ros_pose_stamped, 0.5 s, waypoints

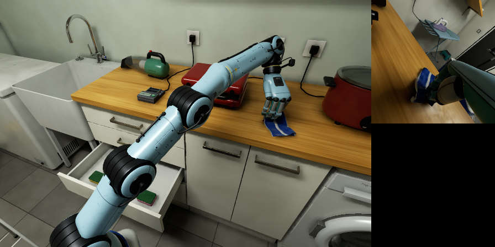R 400 -774 532, 0 0 -100, -96 26 0, 0, tips 15 47 149, 26 61 150, 4 62 150, -15 57 145, -32 60 130. Camera -63 -197 1000, 73 -29 -62, -38 -92 -2
pose: {position: {x: 0.3999, y: -0.7742, z: 0.5320}, orientation: {x: -0.607, y: 0.795, z: 0.002, w: 0.000}}
gripper: {position: 0.0000}
thumb: {thumb_x: 0.0148, thumb_y: 0.0467, thumb_z: 0.1489}
index: {index_x: 0.0256, index_y: 0.0610, index_z: 0.1499}
middle: {middle_x: 0.0043, middle_y: 0.0623, middle_z: 0.1496}
ring: {ring_x: -0.0148, ring_y: 0.0572, ring_z: 0.1446}
little: {little_x: -0.0324, little_y: 0.0598, little_z: 0.1300}

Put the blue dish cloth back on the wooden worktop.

pose: {position: {x: 0.4118, y: -0.7772, z: 0.5076}, orientation: {x: -0.607, y: 0.795, z: 0.002, w: 0.001}}
thumb: {thumb_x: 0.0201, thumb_y: 0.0673, thumb_z: 0.1412}
index: {index_x: 0.0240, index_y: 0.0488, index_z: 0.1454}
middle: {middle_x: 0.0049, middle_y: 0.0571, middle_z: 0.1474}
little: {little_x: -0.0323, little_y: 0.0606, little_z: 0.1300}
